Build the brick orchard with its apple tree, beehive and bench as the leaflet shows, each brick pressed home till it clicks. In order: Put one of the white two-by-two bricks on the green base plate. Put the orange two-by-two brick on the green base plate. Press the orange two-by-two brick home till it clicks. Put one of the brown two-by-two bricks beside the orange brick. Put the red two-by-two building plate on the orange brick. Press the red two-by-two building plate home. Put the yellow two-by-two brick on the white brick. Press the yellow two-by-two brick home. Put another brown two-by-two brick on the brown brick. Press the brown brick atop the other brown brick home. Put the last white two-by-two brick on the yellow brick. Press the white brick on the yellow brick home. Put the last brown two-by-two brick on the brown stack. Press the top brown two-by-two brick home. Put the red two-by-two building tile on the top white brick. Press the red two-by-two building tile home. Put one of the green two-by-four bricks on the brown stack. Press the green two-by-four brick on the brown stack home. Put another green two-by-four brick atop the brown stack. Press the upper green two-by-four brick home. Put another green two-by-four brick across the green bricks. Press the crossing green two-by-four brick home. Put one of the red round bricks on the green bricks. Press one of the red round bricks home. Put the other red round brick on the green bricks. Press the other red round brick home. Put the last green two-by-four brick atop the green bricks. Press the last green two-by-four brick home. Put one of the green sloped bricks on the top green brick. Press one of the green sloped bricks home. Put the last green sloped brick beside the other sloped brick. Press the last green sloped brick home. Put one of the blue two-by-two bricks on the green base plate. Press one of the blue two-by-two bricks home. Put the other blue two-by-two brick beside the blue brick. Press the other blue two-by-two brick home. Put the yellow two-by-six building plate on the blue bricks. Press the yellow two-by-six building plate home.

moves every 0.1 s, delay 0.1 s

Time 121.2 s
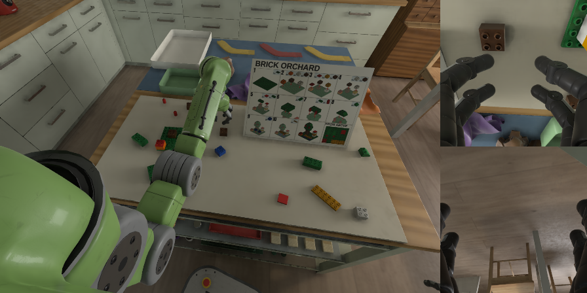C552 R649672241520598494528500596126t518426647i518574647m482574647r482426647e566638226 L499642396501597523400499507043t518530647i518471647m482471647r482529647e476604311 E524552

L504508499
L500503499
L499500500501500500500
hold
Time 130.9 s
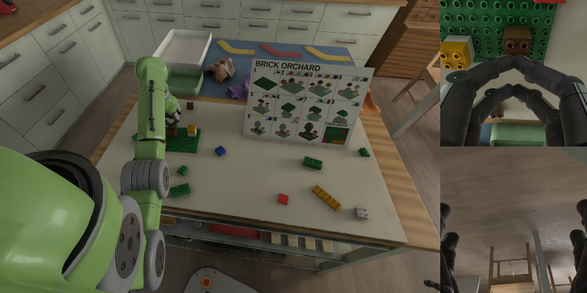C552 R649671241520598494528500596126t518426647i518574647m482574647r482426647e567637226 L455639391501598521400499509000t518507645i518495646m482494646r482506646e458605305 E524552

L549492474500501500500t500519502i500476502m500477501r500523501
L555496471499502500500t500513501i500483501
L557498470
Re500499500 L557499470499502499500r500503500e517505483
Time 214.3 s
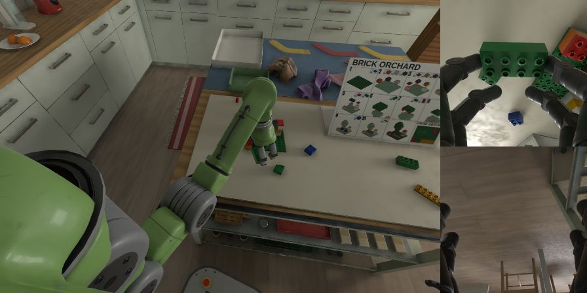C552 R649670241520598495528500596126t518426647i518574647m482574647r482426647e566634226 L539636354520598503480501598059t519537647i518462646m482479644r482521644e483608293 E524552

L526463545501514499500
L526469548501513499500
L523480549501511499500
L518493547501508499500e519467538
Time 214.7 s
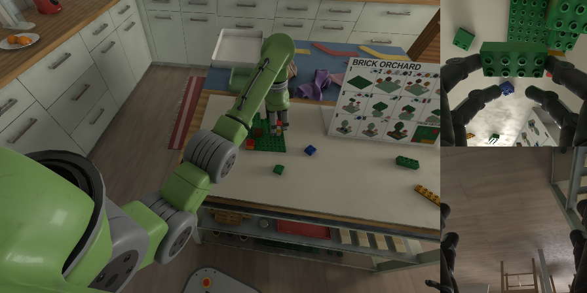C552 R649670241520598495528500596126t518426647i518574647m482574647r482426647e566634226 L551621376520598497502503600059t519537647i518462646m482479644r482522644e498586318 E524552

Re500498500 L506508537502505499500e509484527
Re500497500 L491519523502503499500e497506513
L483522510
L485516503
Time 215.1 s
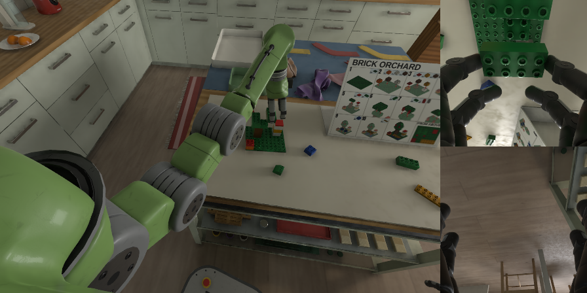C552 R649671241520598494528500596126t518426647i518574647m482574647r482426647e565634225 L550628387520598496508502600059t519537647i518462646m482479644r482522644e498584325 E524552

L490509500
hold
hold
L499500500
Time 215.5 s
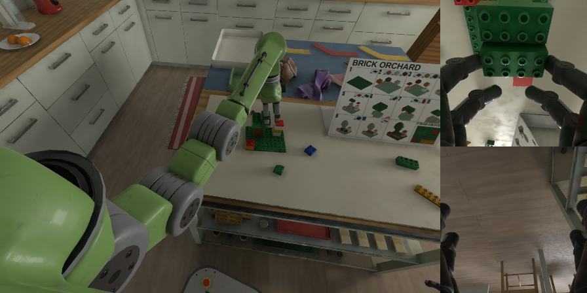C552 R649671241520598495528500596126t518426647i518574647m482574647r482426647e565634226 L548630388520598497508501600059t519537647i518462646m482479644r482522644e497586325 E524552

hold
L498500499501500500500
L497501498502500499500
L496502498
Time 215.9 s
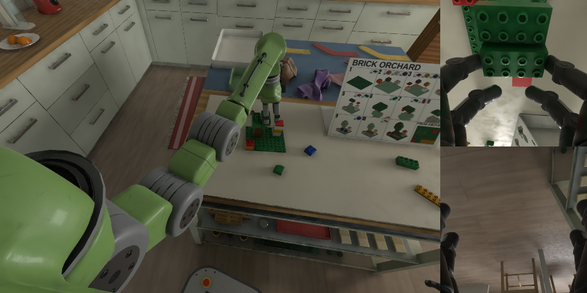C552 R649671241520598494528500596126t518426647i518574647m482574647r482426647e565634226 L548630388521598498508500600059t519537647i518462646m482479644r482522644e497588324 E524552

L496502498
hold
L499501499
L499502500
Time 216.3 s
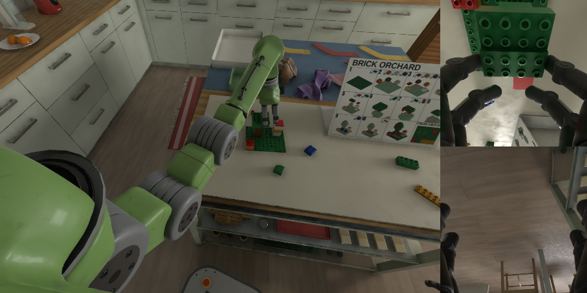C552 R649671241520598494528500596126t518426647i518574647m482574647r482426647e565634226 L547631387521598499508500600059t519537647i518462646m482479644r482522644e496589324 E524552

L499503499
L498502499
hold
hold
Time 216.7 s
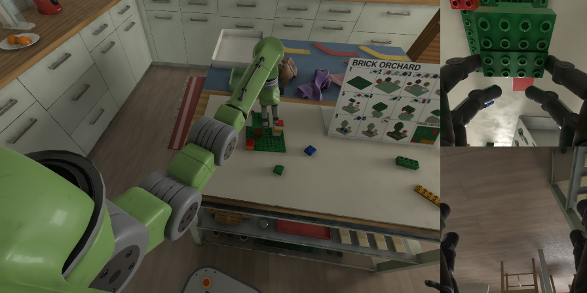C552 R649671241520598495528500596126t518426647i518574647m482574647r482426647e565634226 L547632388521598499508500600059t519537646i518462646m482479644r482522644e496590324 E524552

Lt500494499i500509499
Lt501500500i500501500
Lt500501500i500499500m500499500r500501500
Lt500501500i500498500m500498500r500502500
Lt500502500i500498500m500497500r500503500
Lt500503500i500497500m500496500r500504500
Lt500508500i500493500m500486502r500514502
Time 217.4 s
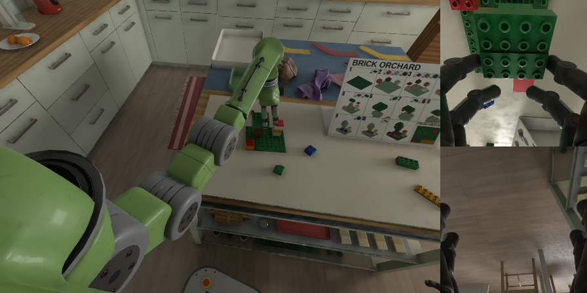C552 R649671241520598494528500596126t518426647i518574647m482574647r482426647e565634226 L547633387521598499508500600064t519540647i518460646m482477644r482524644e496590323 E524552

Lt500505500i500494500m500482502r500517502
Lt500501500i500498500r500515502
Li500502500m500491501
L499496499
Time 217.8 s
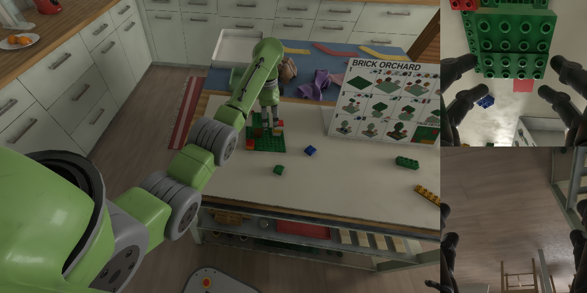C552 R649671241520598495528500596126t518426647i518574647m482574647r482426647e565634226 L547633388521598499508500600074t519544647i518455646m482460646r482540646e496590323 E524552

L499490499r500502500
L499486499t500495500i500505500m500507500r500494500
L498485499t500489500i500510500m500512500r500488500
L498489499t500488500i500512500m500512500r500488500
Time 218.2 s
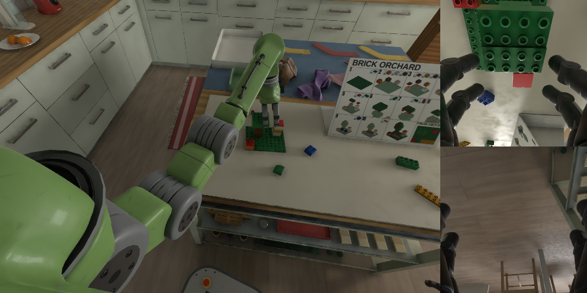C552 R649671241520598494528500596126t518426647i518574647m482574647r482426647e565634226 L547629387521598499508500600066t519541647i518459646m482461647r482539647e496587324 E524552

Lt500488500i500512500m500512500r500488500
Lt500488500i500512500m500512500r500488500
L499499499t500488500i500512500m500512500r500488500
Lt500495500i500505500m500505500r500495500
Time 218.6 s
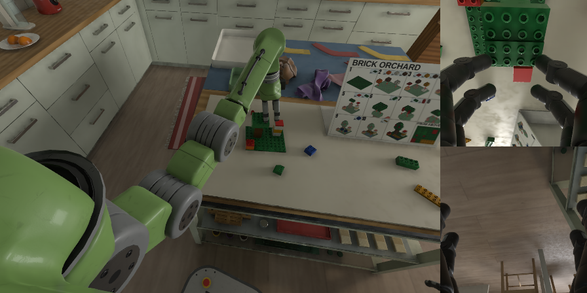C552 R649671241520598494528500596126t518426647i518574647m482574647r482426647e565634226 L547627388521598499508500600036t519525647i518473647m482476647r482524647e496586324 E524552

Lt500495500i500505500m500505500r500495500
Lt500495500i500505500m500505500r500495500
Lm500505500r500495500
Lt500495500i500505500m500505500r500495500
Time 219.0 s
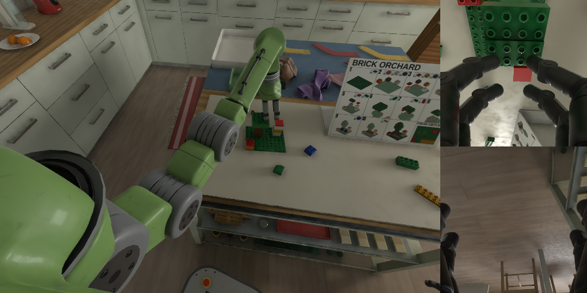C552 R649671241520598495528500596126t518426647i518574647m482574647r482426647e565634226 L547627387521598499508500600023t519518647i518479647m482482647r482518647e496586324 E524552

Lt500495500i500505500m500505500r500495500
Lt500495500i500505500m500505500r500495500
Lt499495500i500505500m500506500r500495500
Lt499495500i500505500m500506500r500494500
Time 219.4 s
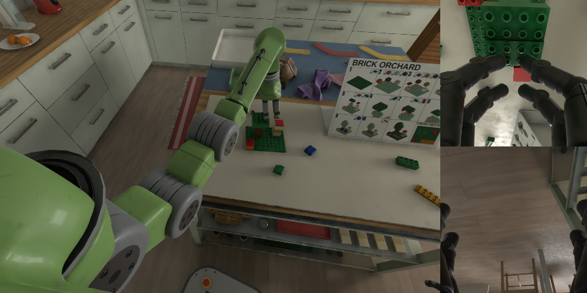C552 R649671241520598494528500596126t518426647i518574647m482574647r482426647e565634226 L547627387521598499508500600010t519511647i518486647m482488647r482512647e496586324 E524552

Lt500495500i500505500m500506500r500494500
Lt500495500i500505500m500505500r500494500
Li500505500
L499501499t500499500i500503500r500498499
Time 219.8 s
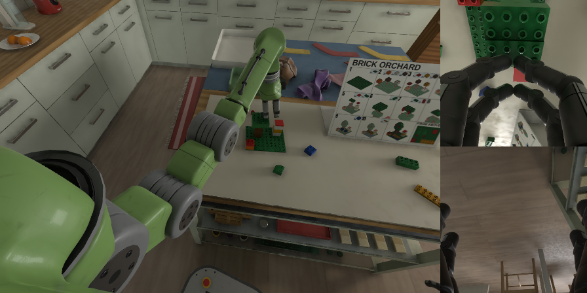C552 R649671241520598494528500596126t518426647i518574647m482574647r482426647e565634226 L547627387521598499508500600000t518506647i518491647m482493648r482507648e496586324 E524552

L499502499t500496498i500506497m500508496r500492496
L498504499t500493497i500510496m500511495r500489495
L498506500t500488494i500516492m500518491r500482491
L499507500t500488494i500517492m500519491r500481491
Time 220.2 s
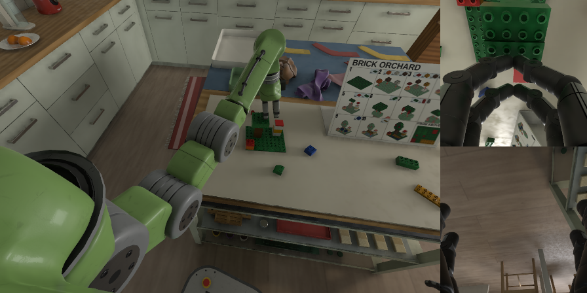C552 R649671241520598495528500596126t518426647i518574647m482574647r482426647e565634226 L547628388521598499508500600000t518504647i518493647m482494647r482506647e496587324 E524552

L498508499
L498508499
L498508499
L498508499
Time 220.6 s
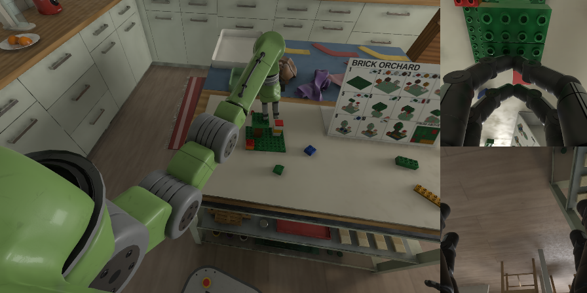C552 R649671241520598495528500596126t518426647i518574647m482574647r482426647e565634226 L547629388521598499508499600000t518503646i518493646m482495647r482505647e496587324 E524552

Lm500518490
L498507499
L498504499
L498500499
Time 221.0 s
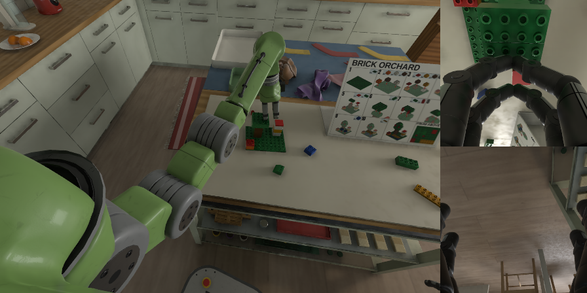C552 R649671241520598495528500596126t518426647i518574647m482574647r482426647e566634226 L547629388521598499508499600000t518503646i518493646m482495647r482506647e496587325 E524552

L498496499
L498494498500500500500
L498494498t500491496i500514493m500516492r500484492
Lt500489495i500516492m500517491r500482491
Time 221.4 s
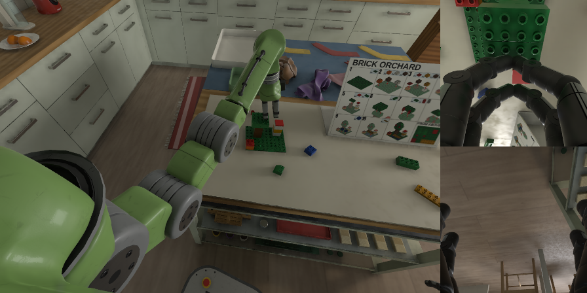C552 R649671241520598494528500596126t518426647i518574647m482574647r482426647e565634226 L547627387521598499508499600000t518504646i518493646m482495647r482506647e496586324 E524552

Lm500518491
Lm500517491
Lt500490495i500515493m500516492r500483492
Li500514493r500484492
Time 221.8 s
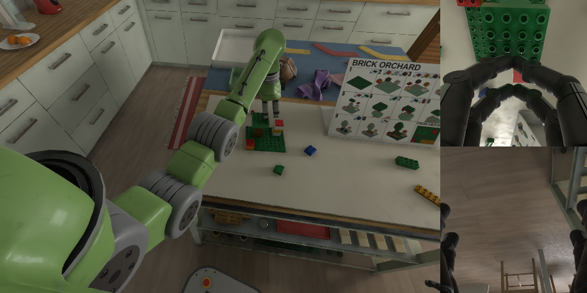C552 R649671241520598494528500596126t518426647i518574647m482574647r482426647e565634226 L547627388521598499508500600000t518504646i518493646m482495647r482506647e496586324 E524552

L499499499
Li500515493r500483492
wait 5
L499496499
L499492499
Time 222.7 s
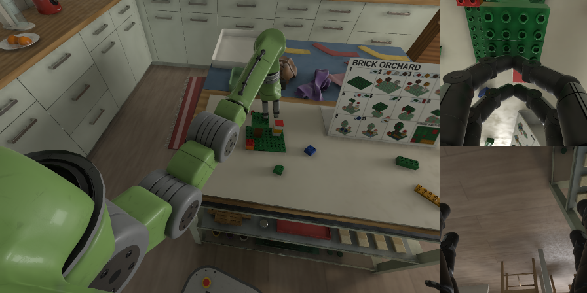C552 R649671241520598494528500596126t518426647i518574647m482574647r482426647e565634226 L547627388521598499508500600000t518504646i518493646m482495647r482506647e496586324 E524552

L498489499
L498490499
L499493499
L499497499
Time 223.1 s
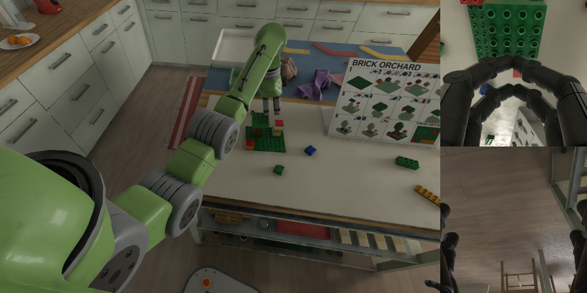C552 R649671241520598495528500596126t518426647i518574647m482574647r482426647e565634226 L547623388521598499508499600000t518504646i518493646m482495647r482506647e496584324 E524552

hold
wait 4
B500500499
B503498490
B508495473
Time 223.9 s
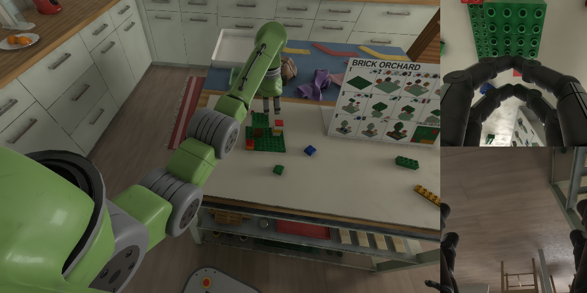C552 R649671241520598494528500596126t518426647i518574647m482574647r482426647e566634226 L547623388521598499508499600000t518504646i518493646m482495647r482506647e497584324 E524552

B514491456
B517489443
B519487438
B518488440
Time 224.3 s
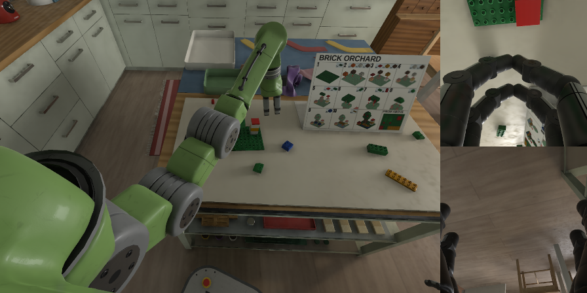C552 R649671241520598494528500596126t518426647i518574647m482574647r482426647e565634227 L547623388521598499508500600000t518504646i518493646m482495647r482506647e494583323 E524552

B515490450
B510493464
B505497483
hold
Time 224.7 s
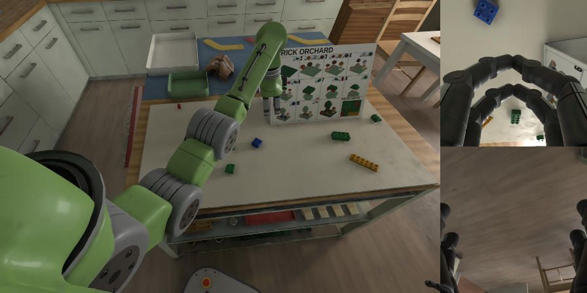C552 R648671241520598495528500596126t518426647i518574647m482574647r482426647e564634225 L546623387520598499508499600000t518504646i518493646m482495647r482506647e495584324 E524552

hold
hold
hold
hold
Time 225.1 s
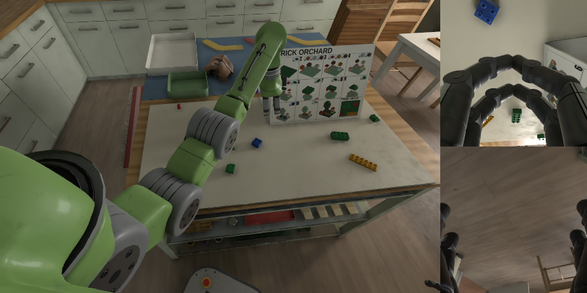C552 R649671241520598494528500596126t518426647i518574647m482574647r482426647e566634226 L547623388521598499508500600000t518504646i518493646m482495647r482506647e497583324 E524552

hold
hold
hold
hold
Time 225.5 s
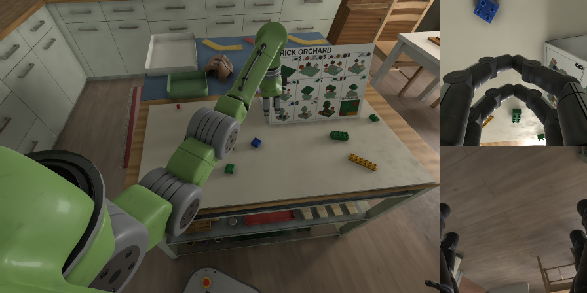C552 R649671241520598495528500596126t518426647i518574647m482574647r482426647e565634226 L547623388521598499508500600000t518504646i518493646m482495647r482506647e496583324 E524552

hold
hold
hold
hold
hold
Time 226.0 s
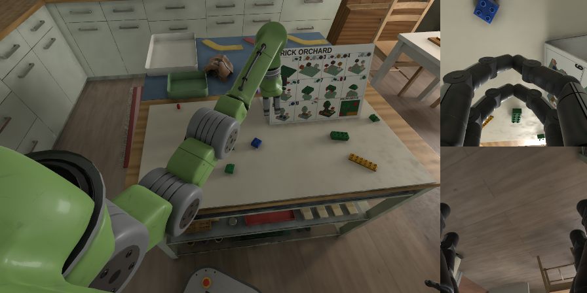C552 R649671241520598494528500596126t518426647i518574647m482574647r482426647e565634226 L547623388521598499508500600000t518504646i518493646m482495647r482506647e496583324 E524552

L493500502500498500500t500491495i500514493r500484492
L485501505500494499500t500497497i500508496m500508495r500491495
L472504512500488498500t500508499i500496499m500495498r500504498
L460506518500483498500t500515500i500488500m500486499r500513499
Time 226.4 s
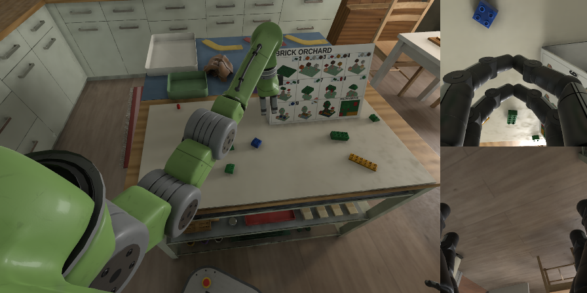C552 R649671241520598495528500596126t518426647i518574647m482574647r482426647e565634226 L543624389522598500502499600000t518505646i518493646m482494647r482506647e495584324 E524552

L450507523500478497500t500514501i500487501m500486500r500514500
L444508525500475497500
L441509527501474497500
L441509527501474498500
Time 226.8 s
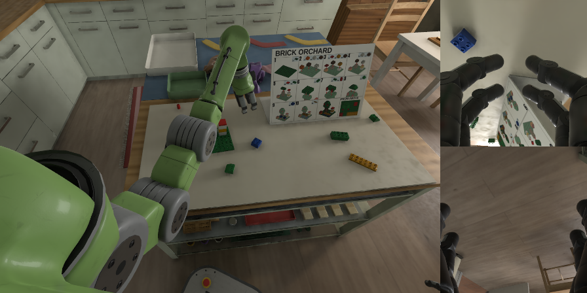C552 R649671241520598495528500596126t518426647i518574647m482574647r482426647e566634226 L519628401525597509465500594023t518520647i518481647m482480646r482519646e481590325 E524552

L441509527501474498500
L442509526502474498500
L443509526503474498500
L442510526503474498500
